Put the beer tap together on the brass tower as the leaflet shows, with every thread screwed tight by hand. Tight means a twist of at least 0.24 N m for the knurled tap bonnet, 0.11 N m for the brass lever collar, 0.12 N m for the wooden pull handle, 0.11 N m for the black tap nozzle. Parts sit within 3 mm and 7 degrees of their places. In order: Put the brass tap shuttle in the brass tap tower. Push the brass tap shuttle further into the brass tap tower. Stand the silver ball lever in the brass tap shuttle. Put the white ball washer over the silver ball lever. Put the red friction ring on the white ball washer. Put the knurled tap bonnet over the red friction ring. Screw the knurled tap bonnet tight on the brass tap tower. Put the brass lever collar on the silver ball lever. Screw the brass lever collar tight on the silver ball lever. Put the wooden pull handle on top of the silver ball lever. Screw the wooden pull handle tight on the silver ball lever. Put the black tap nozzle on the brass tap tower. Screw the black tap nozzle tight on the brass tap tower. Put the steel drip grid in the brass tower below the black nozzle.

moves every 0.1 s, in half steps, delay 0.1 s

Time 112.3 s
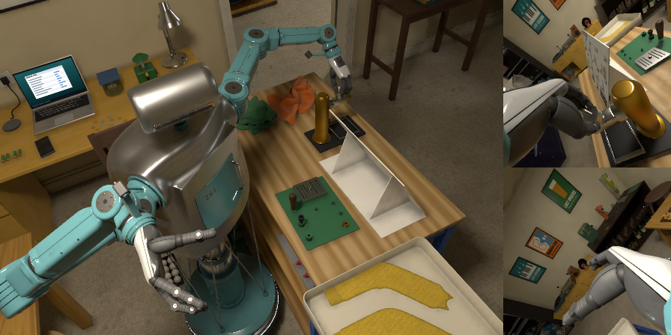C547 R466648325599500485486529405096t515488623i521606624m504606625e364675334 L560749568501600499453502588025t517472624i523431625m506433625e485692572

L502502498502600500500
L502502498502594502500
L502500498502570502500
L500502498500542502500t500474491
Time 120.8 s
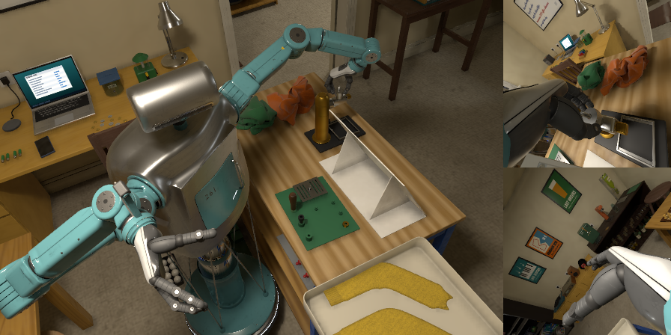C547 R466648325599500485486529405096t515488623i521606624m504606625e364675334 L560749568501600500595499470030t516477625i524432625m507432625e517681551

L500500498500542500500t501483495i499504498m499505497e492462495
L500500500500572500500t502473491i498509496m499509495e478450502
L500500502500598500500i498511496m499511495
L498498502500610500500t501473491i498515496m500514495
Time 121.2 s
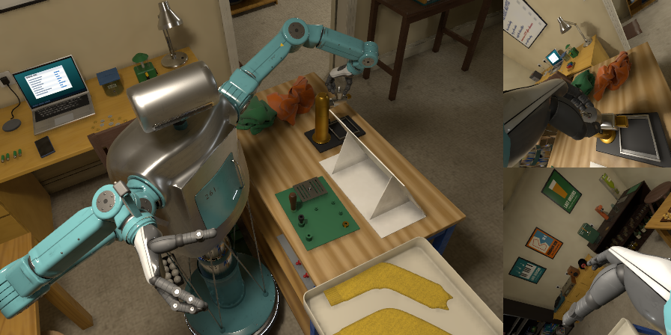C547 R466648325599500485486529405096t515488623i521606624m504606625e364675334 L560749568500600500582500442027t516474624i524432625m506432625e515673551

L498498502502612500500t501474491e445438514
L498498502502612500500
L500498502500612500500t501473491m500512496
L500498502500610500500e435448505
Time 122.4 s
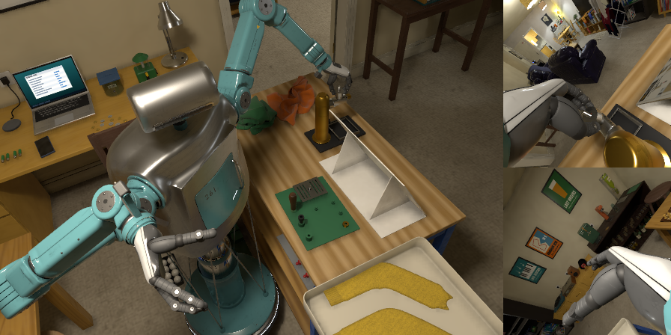C547 R466648325599500485486529405096t515488623i521606624m504606625e364675334 L560749568501600500400501492026t516474624i524432625m506433625e490648553

L502500500500612500500
L500500500500612500500
L500500500502612500500
L500500500502612500500e551580510
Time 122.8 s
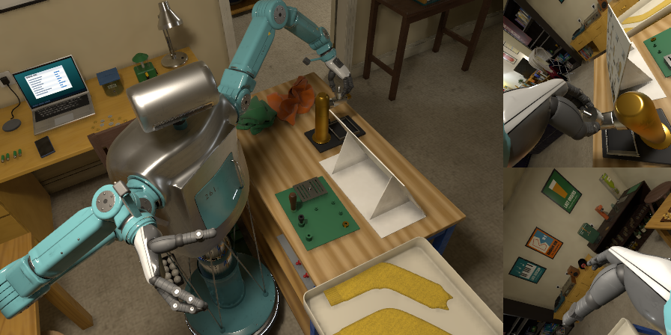C547 R466648325599500485486529405096t515488623i521606624m504606625e364675334 L560749568501600500427501568026t515474624i524432625m506433625e499658555

L500500500500608500500
L500500500500592502500
L500500500500574502500
L500500500500566500500
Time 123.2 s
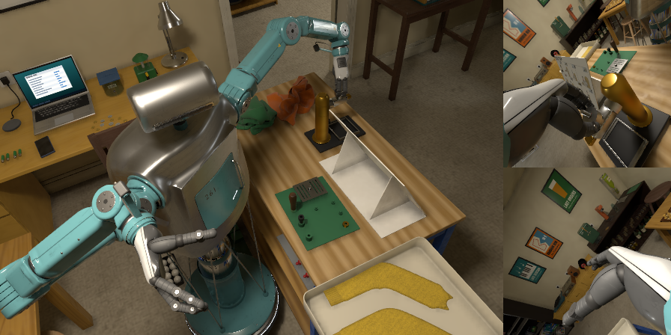C547 R466648325599500485486529405096t515488623i521606624m504606625e364675334 L560749568501600500496500600026t515474624i524432625m506433625e509675556

L498500502500558500500
L498500502502548500500
L500500500502534500500
L500500500500516500500
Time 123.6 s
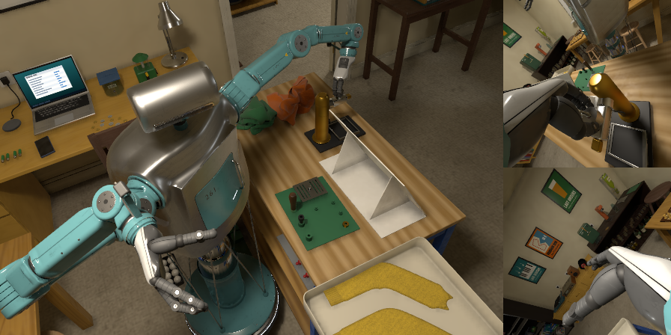C547 R466648324599500485486529405096t515488623i521606624m504606625e364675334 L560749568500600500538500593026t514474624i524432625m506433625e517685552

hold
hold
hold
L500498502502514500500m500513494
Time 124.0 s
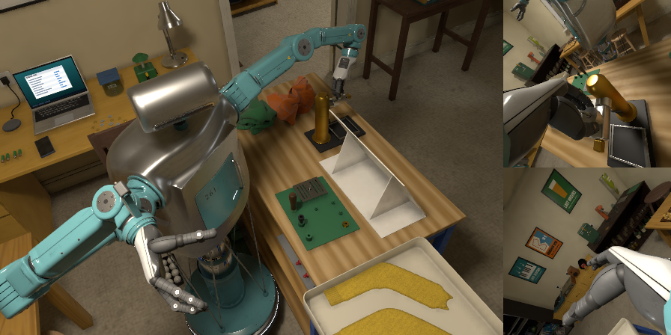C547 R466648325599500485486529405096t515488623i521606624m504606625e364675334 L560749568500600500545500590026t514474624i524432625m506433625e518687551

L500498502502534500500
L500500500502564500500
L500500500500590500500
L500500500500606500500
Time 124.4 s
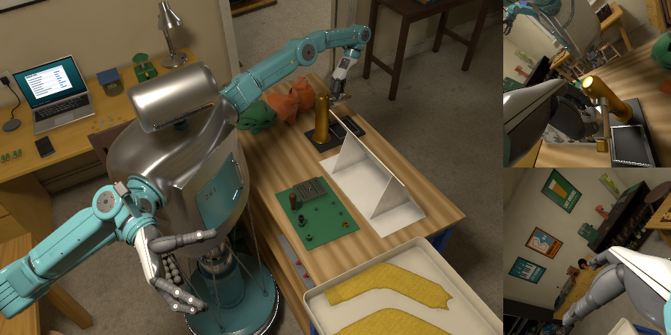C547 R466648324599500485486529405096t515488623i521606624m504606625e364675334 L560749568500600500565500576026t513474624i524433625m506432625e523689547

L500500500502612500500
L500500500502614500500e500412472
L500500502500616500500
L500500502500616500500
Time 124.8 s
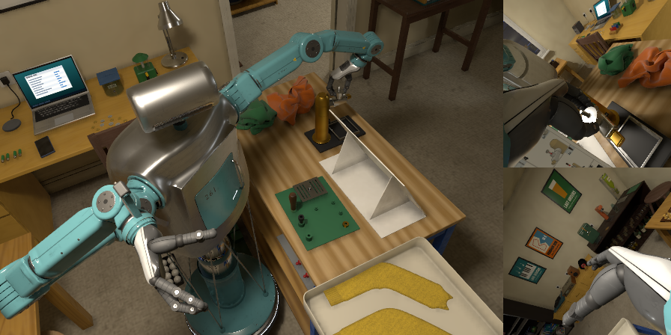C547 R466648325599500485486529405096t515488623i521606624m504606625e364675334 L560749568500600500600500506026t514474624i524433625m506433625e525678540

L500500502500614500500
L500500502500614500500e463418487
L500500502502614500500
L500500502502614500500
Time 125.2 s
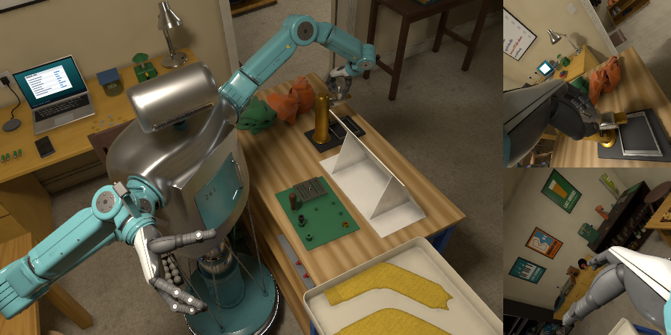C547 R466648324599500485486529405096t515488623i521606624m504606625e364675334 L560749568500600500570500429026t514474624i524433625m506433625e519660537

L498498502500614500500t505474491i498513496e438446520
L500500502500614500500e434458531
L500500502500612500500e424474549
L500500502500612498500
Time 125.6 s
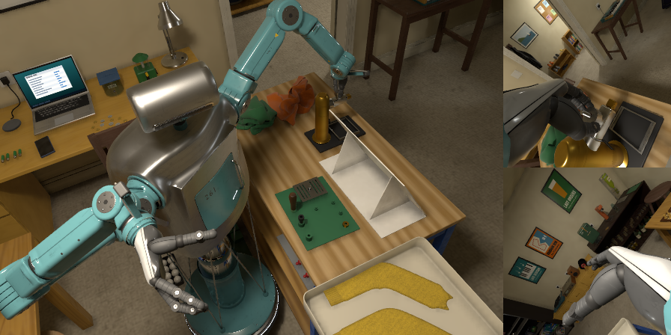C547 R466648325599500485486529405096t515488623i521606624m504606625e364675334 L560749568500600500493500400026t515474624i524433625m506434624e508649540

L502500500500614498500
L502500500500614500500
L502500500500614500500
L502500498500614500500t501474491m500512496
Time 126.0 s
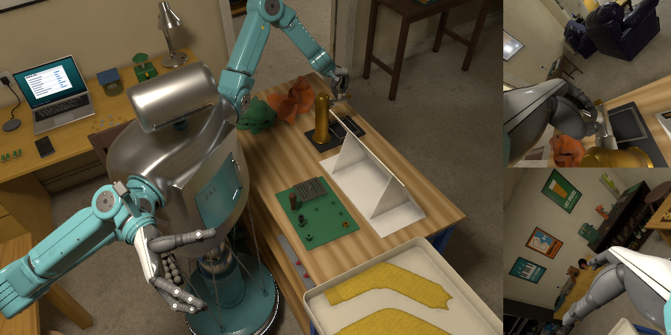C547 R466648325599500485486529405096t515488623i521606624m504606625e364675334 L560749568500600500421500438026t517474624i524433625m506434624e493646549

L500500498500614500500
L500500498500614500500e523526512
L498500500500614500500e557530494
L500500500500614500500e577542486
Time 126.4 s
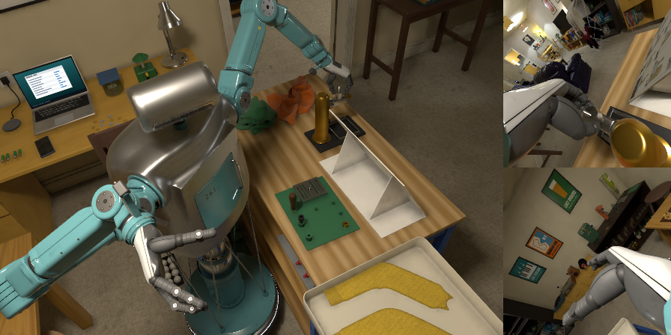C547 R466648325599500485486529405096t515488623i521606624m504606625e364675334 L560749568500600500402500517026t516474624i524432625m506433625e491651554

L500500500500616500500e590558480
L500500500500616500500e594570475
L498500498500612500500e577578484
L498500500500588500500e553570492
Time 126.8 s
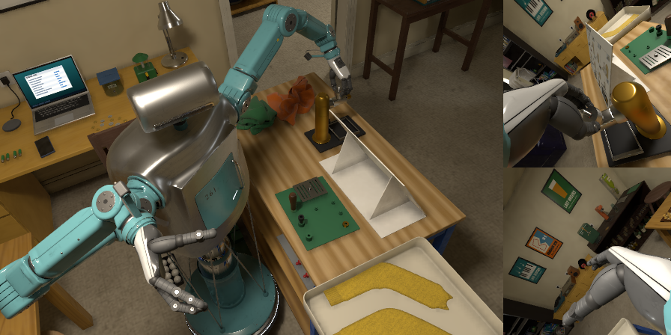C547 R466648325599500485486529405096t515488623i521606624m504606625e364675334 L560749568501600500448500585026t516474624i524432625m506433625e509662550

L498500500500558502500
L498500500500530502500
L498500500500510500500
hold
